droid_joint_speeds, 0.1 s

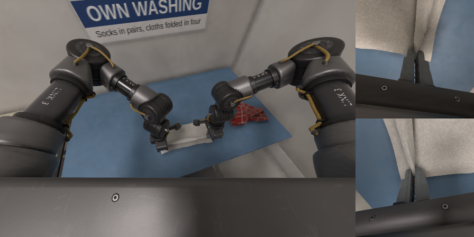R joints 92 21 -119 124 -65 -13 -93, 388 -166 830, 0 0 -100, 98 22 0, 4. L joints 90 4 -116 126 -68 -15 -48, 332 76 831, 0 0 -100, -97 -22 0, 4. Torso joints 732. Base. Head 0 57. Camera 120 0 1414, 54 0 -84, 0 -100 0

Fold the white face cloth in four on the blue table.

[-0.03, 0.01, -0.02, 0.06, 0.00, -0.06, 0.04, 0.81, -0.03, -0.05, -0.01, 0.02, -0.01, -0.03, 0.07, 0.81, 0.000, 0.000, 0.000, 0.00, 0.00, 0.00]
